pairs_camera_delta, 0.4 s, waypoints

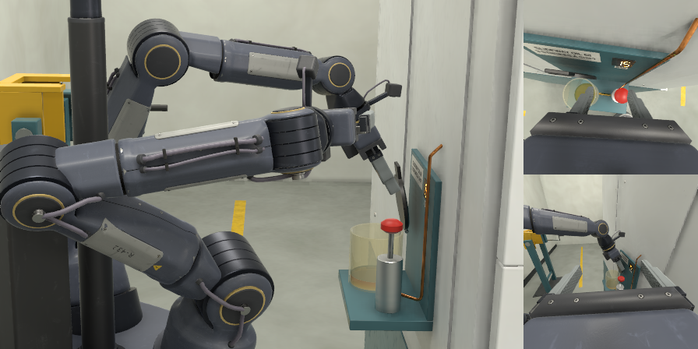R 99 -80 1287, 28 -17 95, 96 -4 -29, 110. L 232 13 1593, 49 84 23, 4 25 -97, 62. Camera 1542, 1 -97 -25

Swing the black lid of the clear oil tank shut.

R: position x=+0 y=+0 z=+1 rotation rx=+0.0 ry=+0.0 rz=+0.0 | L: position x=+2 y=-50 z=+64 rotation rx=+0.1 ry=+2.3 rz=+0.2 grip=+2
